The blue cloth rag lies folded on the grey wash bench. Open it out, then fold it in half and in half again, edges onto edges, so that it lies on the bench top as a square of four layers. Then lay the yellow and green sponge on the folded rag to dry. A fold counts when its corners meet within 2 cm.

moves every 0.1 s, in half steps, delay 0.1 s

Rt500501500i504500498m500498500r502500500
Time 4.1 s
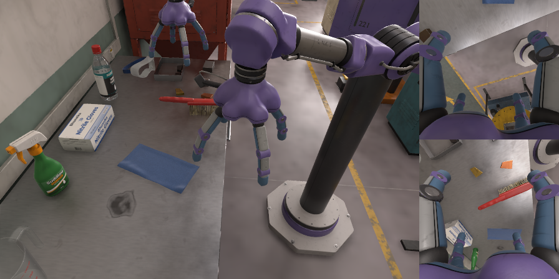C541 R472609509500600500533500406196t500390679i609500679m500609679r391500679 L520606369500600500467500594196t500610679i610500679m500390679r390500679

Rt500506501i515500493m500491502r509500502
Rt500531508i516500492m500480505r520500505
Rt500531508i515500492m500480505r520500505
Rt500531505i513500492m500480504r520500504
Rt500531501i512500491m500480502r520500502
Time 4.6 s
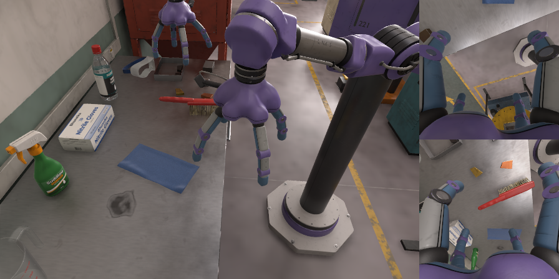C541 R472609509500600500533500406150t500420687i627500670m500590684r410500684 L520606369500600500467500594196t500610679i610500679m500390679r390500679

Rt500531499i511500491m500480501r520500501
Rt500531496m500480500r520500500
Rt500530493m500480499r520500499
Rt500523493i502500499m500482499r520500498
Rm500484499r519500497
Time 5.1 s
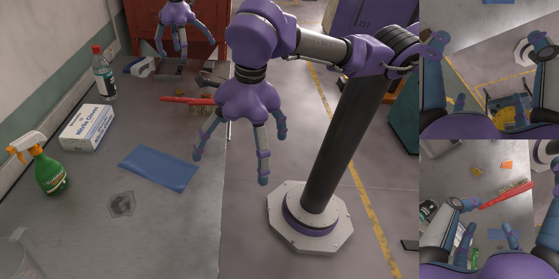C541 R472609509500600500533500406070t500470682i638500661m500559685r441500685 L520606369500600500467500594196t500610679i610500679m500390679r390500679

Rm500485499r519500496
Rm500486498r519500495
Rm500486498r518500494
R506500498498500498500m500486497r518500493 L500500498
R525496486489504489500m500486497r517500492 L504500492500498500500
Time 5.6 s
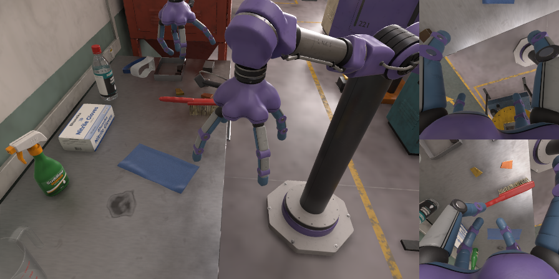C541 R472609508500600500533500406040t500478679i640500660m500537682r470500678 L520606369500600500467500594196t500610679i610500679m500390679r390500679

R547494473481506481500m500488497r517500491 L509502481
R556490467477506477500r516500490 L516504465498494498500
R558488465477504475500r515500490 L523506449498492498500
R558484463476502473500r514500489 L532506434498490498500
R558480463476500473500r514500488 L540508424498488498500
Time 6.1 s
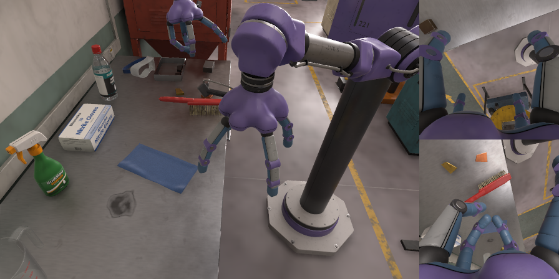C541 R485607500517597482527478406026t500478679i640500660m500523679r495500663 L524607361501600499463501593196t500610679i610500679m500390679r390500679

R556474463477498475500r513500488 L547508415498486498500
R556470463475498475500r512500487 L551508411496486496500
R556466463475496475500r511500486 L555506409496486496500
R552466467475494477500r510500486 L555504413496486496500
R543468477477488483500r509500486 L555504419498486498500
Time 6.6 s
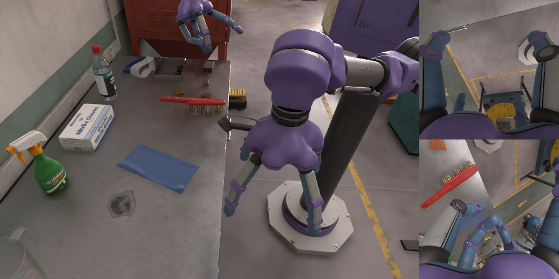C541 R500598489537585462521453415026t500478679i640500660m500523679r514500643 L537609338504600497451504587196t500610679i610500679m500390679r390500679

R531472490479482491500r508500485 L552504429498486498500
R524476497482480495500r508500485 L545504443496490498500
R520480493482480497500r506500487 L535502454496492498500
R516486491482480499500r503500489 L526502466498494498500
R513494487482478505500r501500492 L519500477
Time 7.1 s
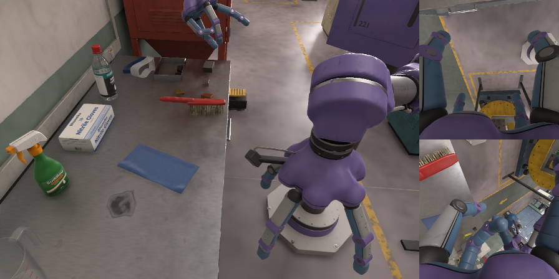C541 R508591486548575454531437429026t500478679i640500660m500523679r526500622 L548610321506600495443507582196t500610679i610500679m500390679r390500679

R511500485482476507500r499500494 L509500489500498498500
R511500485483476509500r499500496
R511500483483478509500
R509498477483478511500
R482502473488494509500t500501499
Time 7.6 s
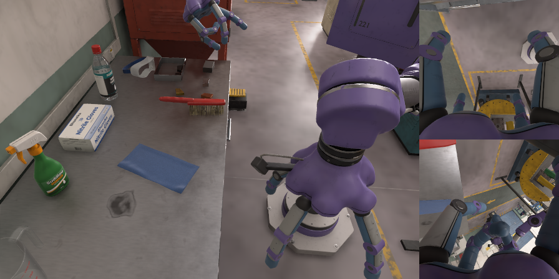C541 R511590481551571452549430448025t500478679i640500660m500523679r526500613 L550610319507600495442508581196t500610679i610500679m500390679r390500679

R446508475498518506500t500502499
R427512478504532504500 L500500500
R420512477506536502500
R424512474508536500500
R430514474508536498500
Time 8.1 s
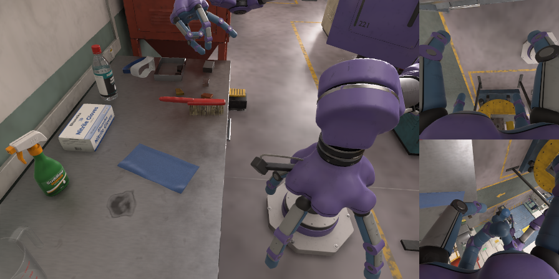C541 R495593475539573444542432440024t500480678i640500660m500523679r526500613 L550610319507600495442508581196t500610679i610500679m500390679r390500679

R432516474508536498500
R432518474508538498500
R434518474508538496500
R440518473506536494500
R444522471508534494500
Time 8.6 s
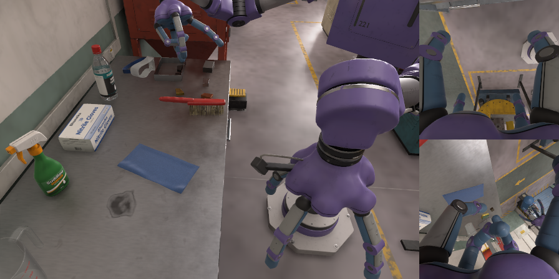C541 R477597468524576439517435426024t500480678i640500660m500523679r526500613 L550610319507600495442508581196t500610679i610500679m500390679r390500679

R446524469508536492500
R448526467508536492500
R452528467509536489500
R458528466509534489500
R464528466509532489500
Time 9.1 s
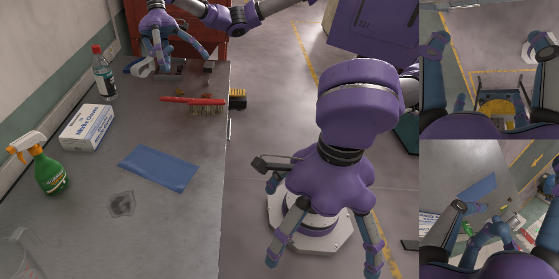C541 R463604460514578439487441421024t500480678i640500660m500523679r526500613 L550610319507600495442508581196t500610679i610500679m500390679r390500679

R468530464511532489500
R470534462511532489500
R473536457513534487500
R479538455513534487500
R485540453513534487500
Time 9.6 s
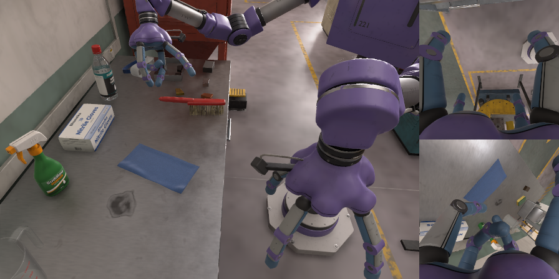C541 R455613450507583445459452423024t500480678i640500660m500523679r526500613 L550610319507600495442508581196t500610679i610500679m500390679r390500679

R489540455515532487500
R493540452515530489500
R499542450517530489500
R507542449519530489500
R511542449519530489500
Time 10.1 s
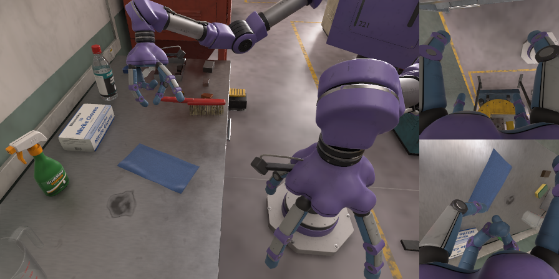C541 R453623437504589455434469432024t500480678i640500660m500523679r526500613 L550610319507600495442508581196t500610679i610500679m500390679r390500679

R517542449519530491500
R523542449522528493500
R527540448522526493500
R531540450522526495500
R537538450524526497500
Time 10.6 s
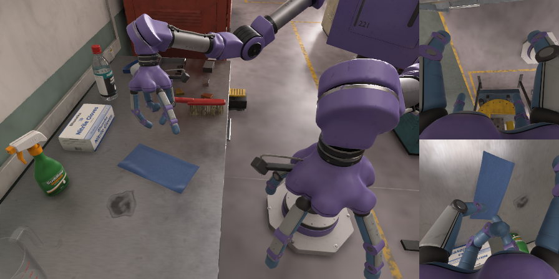C541 R458635424504596471416487447024t500480678i640500660m500523679r526500613 L550610319507600495442508581196t500610679i610500679m500390679r390500679

R545538449526524496500
R551536447526524498500
R555536449526524502500
R552530457524520505500
R538520470518514503500
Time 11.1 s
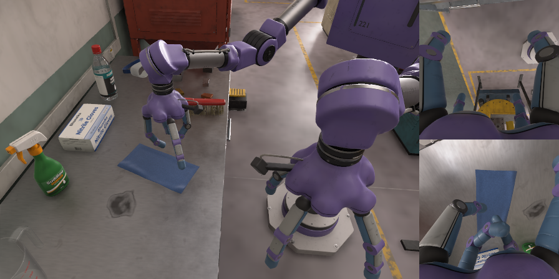C541 R471645411501600493406499465024t500480678i640500660m500523679r526500613 L550610319507600495442508581196t500610679i610500679m500390679r390500679

R521510485510506501500
hold
R502500498
hold
R500500500
R500506500
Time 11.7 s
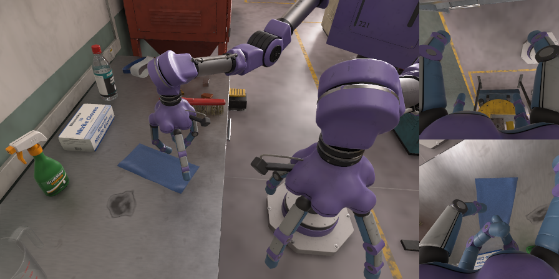C541 R475647408500600500405500469024t500480678i640500660m500523679r526500613 L550610319507600495442508581196t500610679i610500679m500390679r390500679

R498526502
R496548502
R494568502
R494574502
R494562502
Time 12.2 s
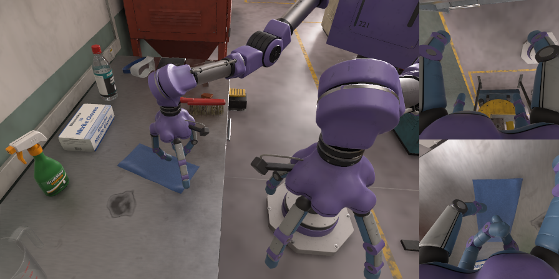C541 R474658409501600500405501469024t500480678i640500660m500523679r526500613 L550610319507600495442508581196t500610679i610500679m500390679r390500679

R496546502
R498534500
R500528500
R498520498
R500514500
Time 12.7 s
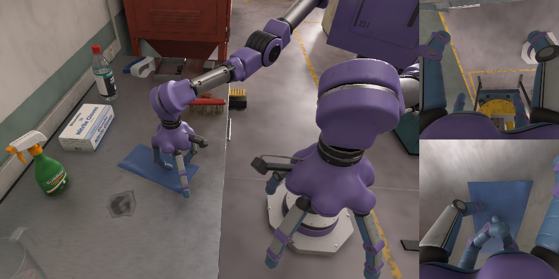C541 R473668409501600500405501469023t500480678i640500660m500522679r526500613 L550610319507600495442508581196t500610679i610500679m500390679r390500679

R502510500
hold
hold
hold
R507506518500494500500
R512504535500486500500
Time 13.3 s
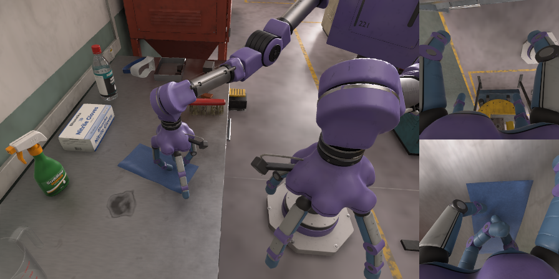C541 R473669409500600500405500469021t500480677i640500660m499521678r526500613 L550610319507600495442508581196t500610679i610500679m500390679r390500679

R517504549500484498500
R517504553502482498500
R517504555502482498500
R517504557502482500500
R519504557502482498500
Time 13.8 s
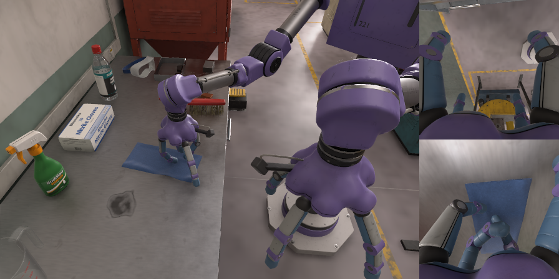C541 R477669420500600499410499456022t500480678i640500660m500521678r526500613 L550610319507600495442508581196t500610679i610500679m500390679r390500679

R519504555502480498500
R517504555502480498500
R517504555502482498500
R515502553502484498500
R515494547502484498500
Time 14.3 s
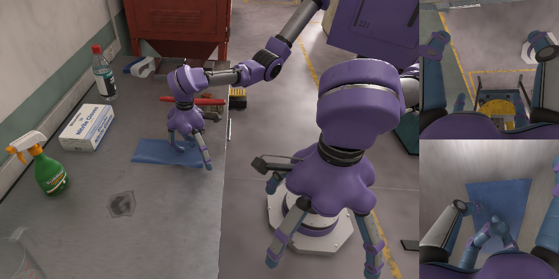C541 R482669434499600499419499441022t500480678i640500660m500521678r526500613 L550610319507600495442508581196t500610679i610500679m500390679r390500679

R512476529
R513458513
R533456508498500502500
R553468513494500506500
R557482515494500506500
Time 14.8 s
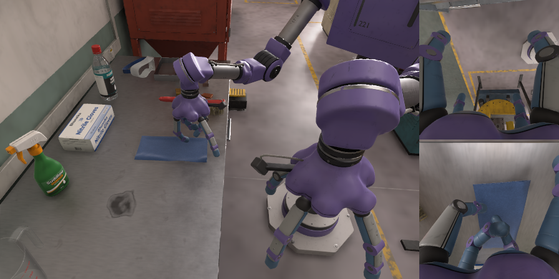C541 R486662441498600499423498436023t500480678i640500660m500522679r526500613 L550610319507600496442508581196t500610679i610500679m500390679r390500679

R545488511496500504500
R524494505
hold
hold
hold
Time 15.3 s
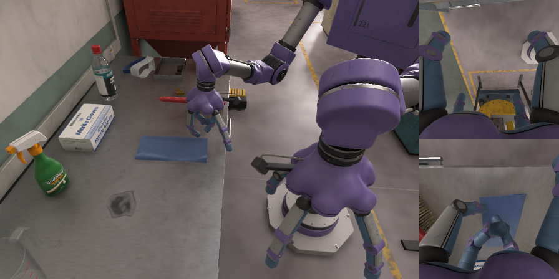C541 R496658443494600495424493436023t500480678i640500660m500522679r526500613 L550610319507600495442508581196t500610679i610500679m500390679r390500679

hold
R500518504504494496500
R498536508508488492500
R498540508508488492500
R498530504504492496500
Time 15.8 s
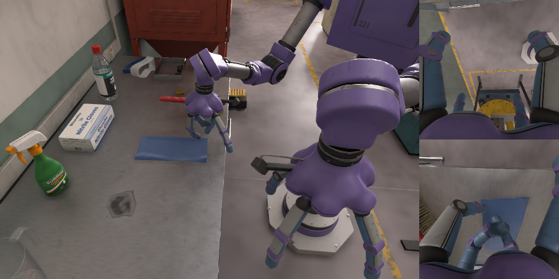C541 R496662444498600498426497433023t500480678i640500660m500522679r526500613 L550610319507600495442508581196t500610679i610500679m500390679r390500679

R500524502
R500522502
R500516500
hold
hold
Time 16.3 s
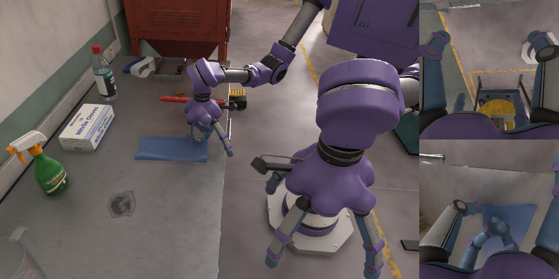C541 R495668445500600500429500430022t500480678i640500660m500522679r526500613 L550610319507600495442508581196t500610679i610500679m500390679r390500679

Rt500510500m500492499
Rt500511500
Rt500509500m500492499
Rt500503501m500492499
Rt500500501m500493499
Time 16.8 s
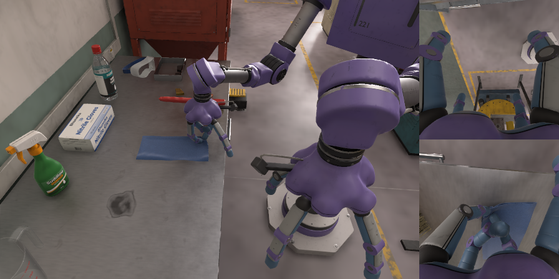C541 R495669445500600500429500430004t500491677i640500660m500514678r526500613 L550610319507600495442508581196t500610679i610500679m500390679r390500679

Rm500496501
Rm500499501
Rt500500499
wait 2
R498490498t500501500
R496478496
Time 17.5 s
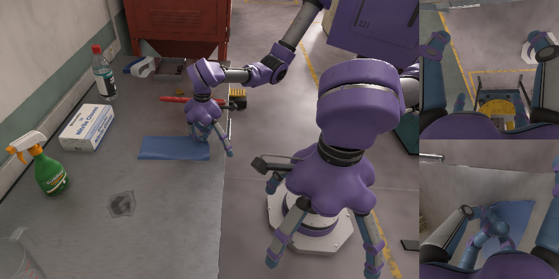C541 R495668445500600500429499430000t500492677i640500660m500509678r526500613 L550610319507600495442508581196t500610679i610500679m500390679r390500679

R494470492498500502500
R494468494498500504500
R494470494
R496476494498500502500
hold
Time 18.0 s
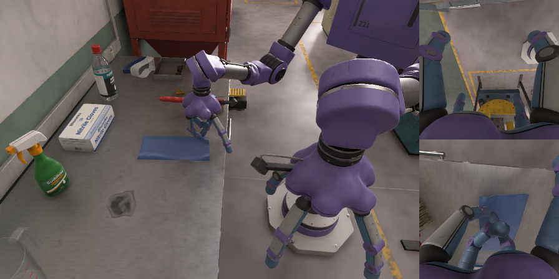C541 R494662443498600499429498430000t500492678i640500660m500510679r526500613 L550610319507600495442508581196t500610679i610500679m500390679r390500679

R498496500
hold
hold
hold
Rt500485503m500508501
hold
